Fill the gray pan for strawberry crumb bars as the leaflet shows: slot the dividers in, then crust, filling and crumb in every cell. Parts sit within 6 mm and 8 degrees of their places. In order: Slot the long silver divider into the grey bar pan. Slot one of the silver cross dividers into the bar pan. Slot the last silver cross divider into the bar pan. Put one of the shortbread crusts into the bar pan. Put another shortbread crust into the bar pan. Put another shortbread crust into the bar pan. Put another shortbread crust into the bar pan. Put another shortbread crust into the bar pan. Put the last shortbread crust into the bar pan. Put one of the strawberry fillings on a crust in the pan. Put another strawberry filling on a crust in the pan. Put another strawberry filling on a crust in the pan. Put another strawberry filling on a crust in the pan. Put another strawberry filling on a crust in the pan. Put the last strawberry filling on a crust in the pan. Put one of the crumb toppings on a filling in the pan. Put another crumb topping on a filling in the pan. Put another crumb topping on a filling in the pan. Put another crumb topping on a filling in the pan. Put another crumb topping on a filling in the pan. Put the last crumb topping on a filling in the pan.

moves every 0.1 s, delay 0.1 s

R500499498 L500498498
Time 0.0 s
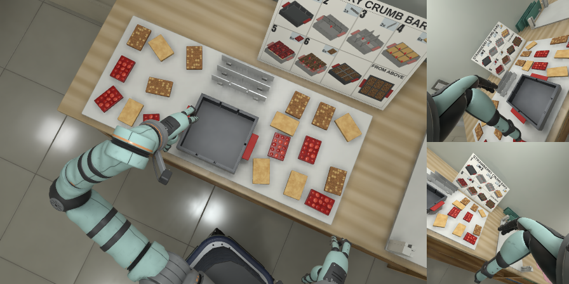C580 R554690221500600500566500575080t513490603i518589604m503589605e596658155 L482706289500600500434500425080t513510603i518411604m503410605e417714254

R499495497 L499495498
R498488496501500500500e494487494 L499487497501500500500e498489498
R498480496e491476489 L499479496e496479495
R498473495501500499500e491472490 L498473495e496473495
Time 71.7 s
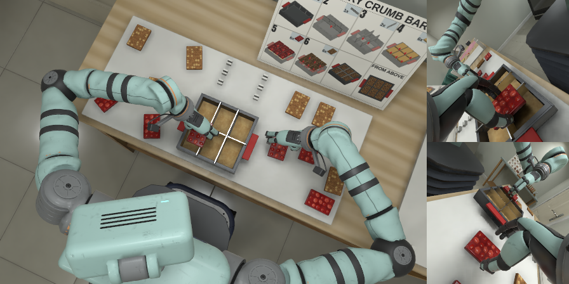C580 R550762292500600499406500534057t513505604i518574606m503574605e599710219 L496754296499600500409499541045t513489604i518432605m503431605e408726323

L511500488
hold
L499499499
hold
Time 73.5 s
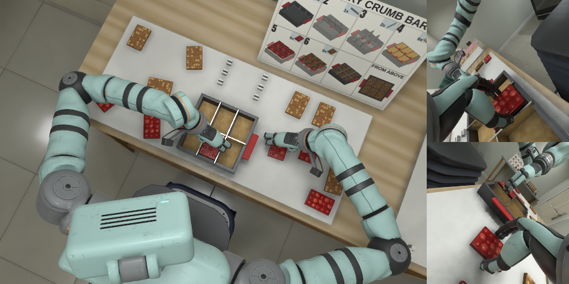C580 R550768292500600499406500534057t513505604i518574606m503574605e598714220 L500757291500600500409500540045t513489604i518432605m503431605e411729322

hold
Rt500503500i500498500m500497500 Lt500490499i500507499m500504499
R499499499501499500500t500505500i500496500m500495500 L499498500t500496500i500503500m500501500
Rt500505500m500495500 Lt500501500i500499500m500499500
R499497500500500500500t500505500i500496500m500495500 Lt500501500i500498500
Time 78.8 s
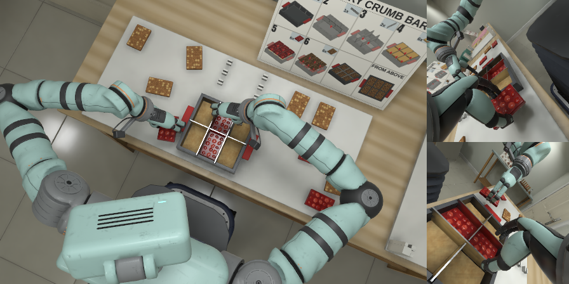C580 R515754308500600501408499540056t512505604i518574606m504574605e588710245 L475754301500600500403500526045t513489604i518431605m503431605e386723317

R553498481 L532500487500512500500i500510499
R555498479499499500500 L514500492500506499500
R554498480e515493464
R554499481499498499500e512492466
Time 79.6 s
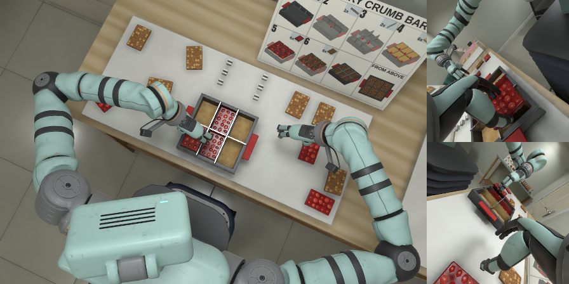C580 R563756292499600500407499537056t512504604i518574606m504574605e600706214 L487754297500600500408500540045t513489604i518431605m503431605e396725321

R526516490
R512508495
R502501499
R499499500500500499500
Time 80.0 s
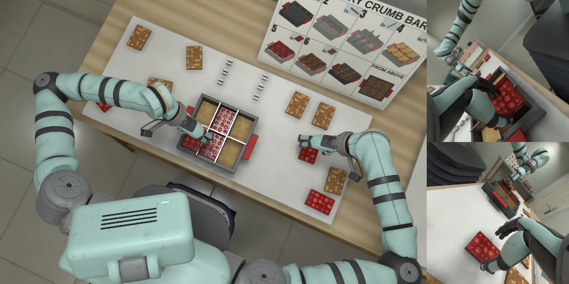C580 R573762289499600500407499537056t512504604i518574606m504574605e600708211 L487755297500600500408500540045t513489604i518431605m503431605e396725321

hold
hold
hold
R498498500 L499499500
L498499501
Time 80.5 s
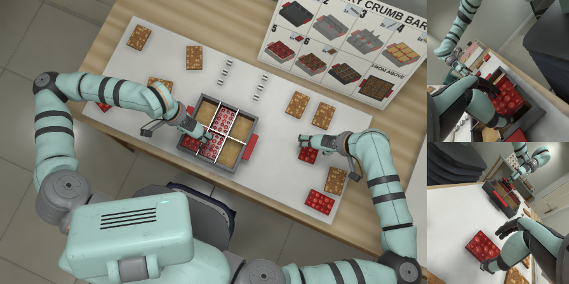C580 R573762289500600500407500537056t512504604i518574606m504574605e600708211 L487755297500600500408500540045t513489604i518431605m503431605e396725321

R498498500
hold
hold
hold
R499507499 L499502499499501501500
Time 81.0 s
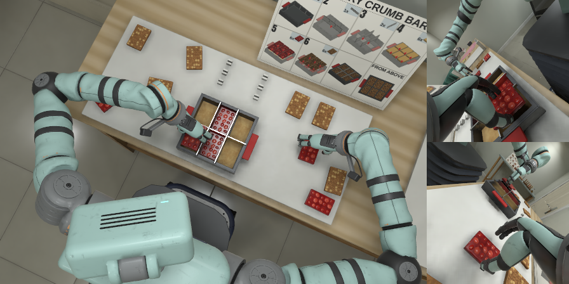C580 R572762289500600500407500537056t512504604i518574606m504574605e600708212 L487755297500600500408500540045t513489604i518431605m503431605e396725321

R499515499 L499506500
R499514499 L500506500499501500500
R499509499 L500504499e501508498
R499504499 Le501506498
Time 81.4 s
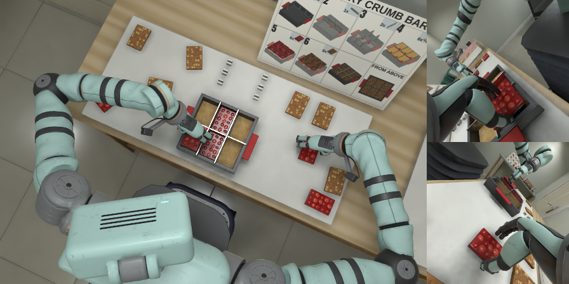C580 R572768289500600500407500537056t512504604i518574606m504574605e600711212 L487757297499600498409500542045t513489604i518431605m503431605e396728320

hold
hold
hold
R500499499t500503500i500499500m500497500 Lt500490499i500508500m501504500
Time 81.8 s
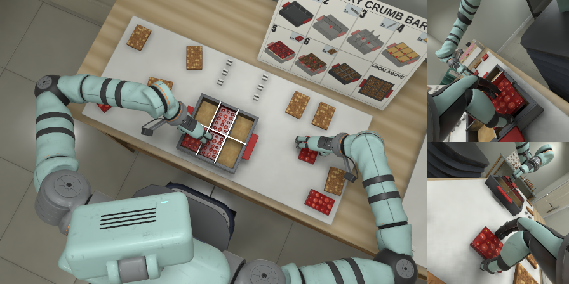C580 R572768289500600500407500537056t512504604i518574606m504574605e600711212 L487758297499600498409500542045t513489604i518431605m503431605e396728320

Rt500505500i500496500m500495500 L499498500t500497500i500503500m500501500
R499499499m500495500 Lt500501500i500499500m500499500
R498497499t500505500i500496500m500495500 L499498499t500501500i500498500
R493488499t500504500i500496500m500496500 L499497499t500501500i500498500m500498500
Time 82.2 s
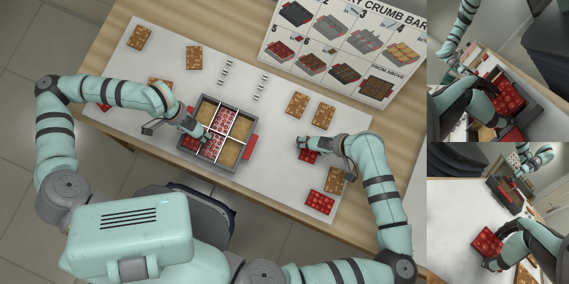C580 R572769289500600500407500537048t512509605i518570606m504569605e600711212 L487758297499600498409500542048t513491604i518430605m503430605e396728320

R485478499i500498500m500499500 L498496499t500502500i500498500m500497500
R468468498500501500500t501510499i500496499m500498499 L498492499t500504500i500496500m500496500
R452464497t501514498i500493499m500496499 L495488501500501500500t500504500i500497500m500498500
R443474496500501500500 L483490507500503500500m500499500
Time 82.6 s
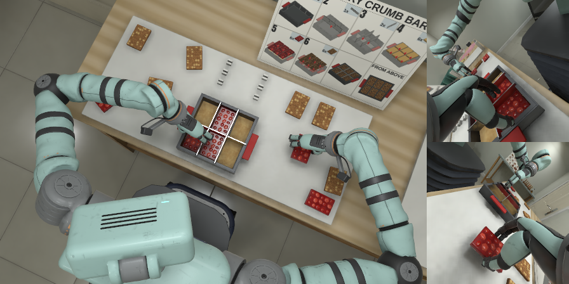C580 R560757288500600500407500538046t513511604i518569605m504569605e600706212 L486755298499600498409500542055t513494604i518426606m503426605e396726320

R439487496t501514498i500490499m500493499 L469495514500505500500
R437495496500501501500 L454498521500508500500
R437498496 L443499527501511500500
R438498495500501501500e491503534 L438499528501512500500e453485474
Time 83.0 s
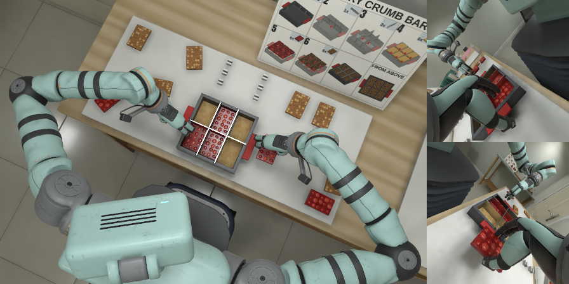C580 R530754287500600500408501539045t513511604i518568605m504568605e598706222 L464754308500600499416500554056t513495604i518426605m503426605e378720314

R441499495 L438499528500512500500
R455500496501501501500 L439499528500511501500
R471501498 L439501529500511501500
R486501498 L440508528501512501500
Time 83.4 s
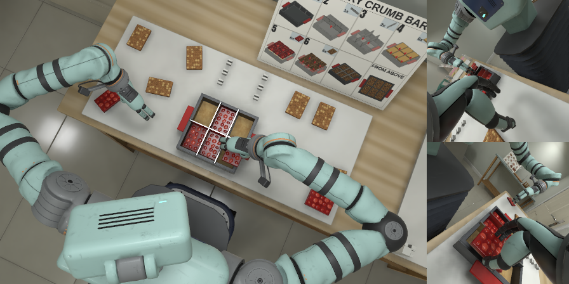C580 R512754286500600500409500541045t513511604i518568605m504568605e594708235 L437754321501600500426501568056t513495604i518426605m503426605e361712302

R496500498500500500500 L443516526501511501500
L456518519500508501500
L471515512500506501500
L485509506
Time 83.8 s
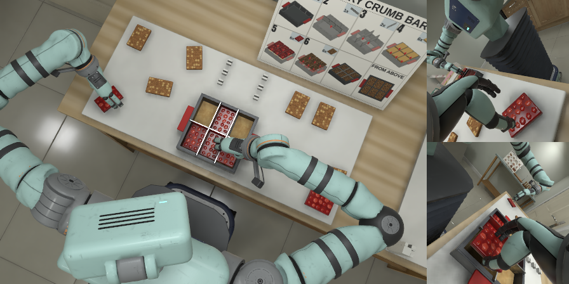C580 R512755285500600500409500541045t513511604i518568605m504568605e593708236 L420762329501600499435501576056t513495604i518426605m503426605e357710297

hold
hold
Rt500514498
hold
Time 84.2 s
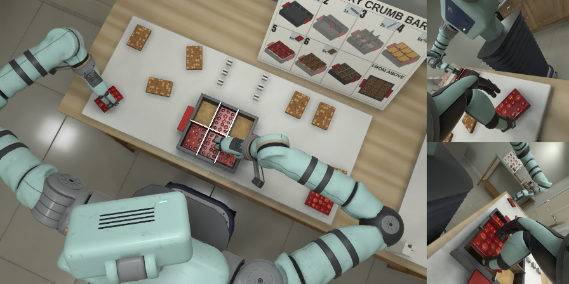C580 R512755285500600500409500541045t513511604i518568605m504568605e593708236 L420762329501600500435501576056t513495604i518426605m503426605e357710297

R500498499
R501498499 L501498498
hold
hold
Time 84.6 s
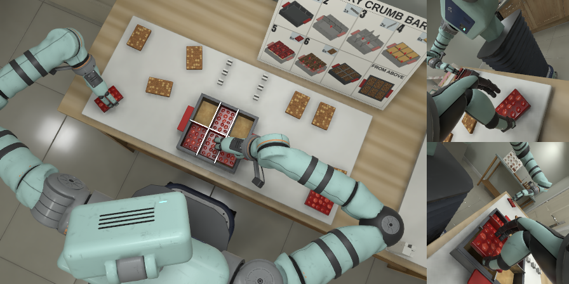C580 R512755286500600500409500541045t513510604i518568605m504568605e593708235 L420762329500600500435501576056t513495604i518426605m503426605e357710297

hold
R501503498499500501500 L501507499
R501506498499499501500 L502515499
R500506499 L502514499
R500505499 L501509498
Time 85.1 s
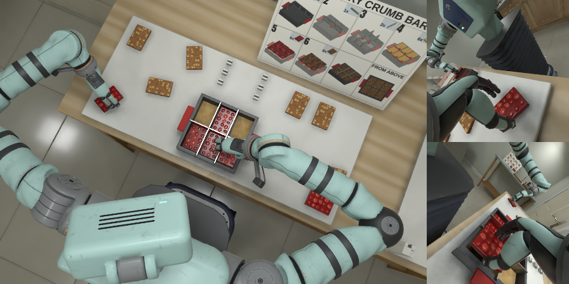C580 R512757285499600499408500540045t513510604i518568605m504568605e593710235 L421766329501600499435501576056t513495604i518426605m503426605e358714297

L500504498
hold
hold
hold
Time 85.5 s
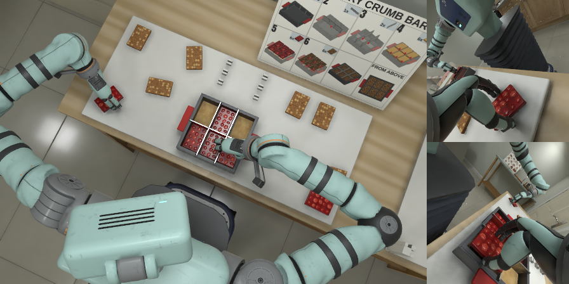C580 R512758285499600499408500540045t513510604i518568605m504568605e593710235 L421768329500600500435501576056t513495604i518426605m503426605e358714297

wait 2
Rt500507500i500496500m500497500 L500499499t500494500i500504500m500505500
Rt501500500i500499500m500499500 L500499499501500501500
R500498499t500499500i500501500m500501500 L500499499i500504500m500505500
Rt500499500i500502500m500502500 L501497499500500500500t500496500i500504500m500504500
R501498499t500499500i500503500m500503500 L503488498t500497500i500502500m500501500
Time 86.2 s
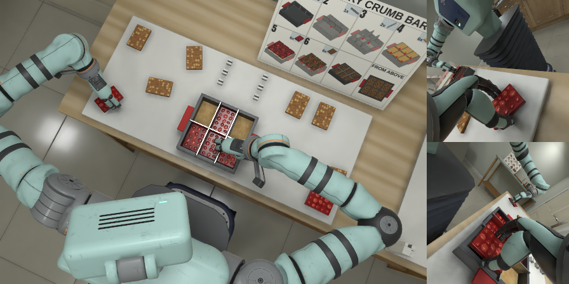C580 R512757285499600499408500540049t513508604i518569605m503569605e593710235 L421768329500600500435500576048t513491604i518430606m503431605e358714297

R501496499t500498500i500503500m500503500 L508478497500499500500t500491500i500504500m500502500
R501492498t500492500i500508500m500508500 L525469494500496500500t501486498i500507499m500503499
R504488496t500488500i500512500m500513500 L542464492500493500500t501486498m501504499
R516490490t500486500i500513500m500514500 L555474489500490500500t501486498i500509499m501506499
